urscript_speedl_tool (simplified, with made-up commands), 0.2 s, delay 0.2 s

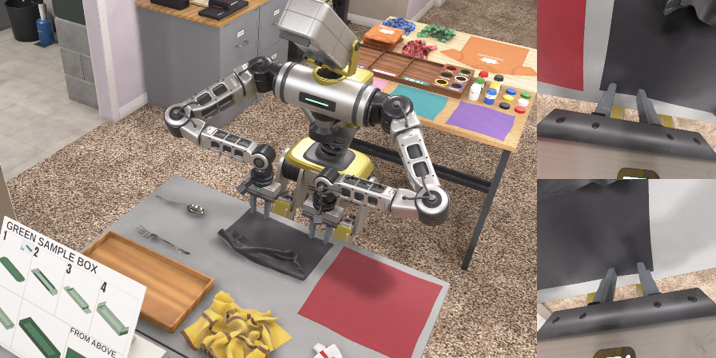R 27 1115 1334, -1 100 0, -86 -1 51, 37. L 207 1113 1227, 0 100 0, -87 0 50, 36. Base. Camera 1952, 3 59 80, 100 -5 0

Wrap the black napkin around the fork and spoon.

right: speedl(in_tool([0.000, 0.000, 0.000, 0.00, 0.00, 0.00]), a=5)
right: rq_move(176)
left: speedl(in_tool([0.000, 0.000, 0.000, 0.00, 0.00, 0.00]), a=5)
left: rq_move(171)
set_base([0.000, 0.000, 0.00])
